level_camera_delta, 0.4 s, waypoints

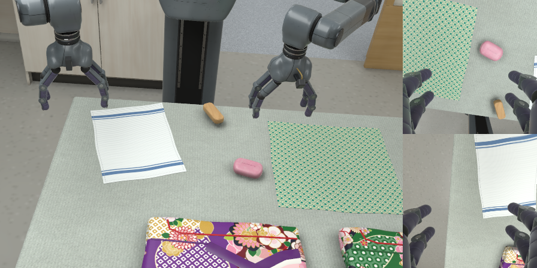R -277 813 1075, 1 100 -1, 99 -1 15, 133, tips 22 -76 176, 22 76 176, -22 76 176, -22 -76 176. L 287 833 1117, -1 100 1, -99 -1 -15, 133, tips 22 76 176, 22 -76 176, -22 -76 176, -22 76 176. Camera 1034, 5 65 76, 100 -8 0

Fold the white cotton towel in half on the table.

R517516514498465497476t500510500i500482500m500482500r500518500 L434511513502465504476t500490500i500517500m500517500r500483500
